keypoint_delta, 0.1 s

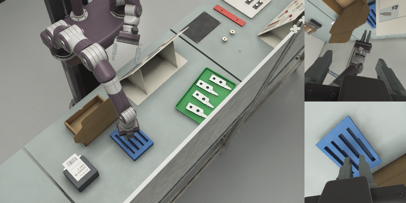R -57 1455 628, 1 100 0, -96 1 -29, 18. L -78 1229 908, -16 61 -78, 98 18 -6, 94. Base. Camera 1578, 3 87 49, 100 -4 0

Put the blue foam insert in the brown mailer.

R499502501493500512509500484 L500500500 B500500500
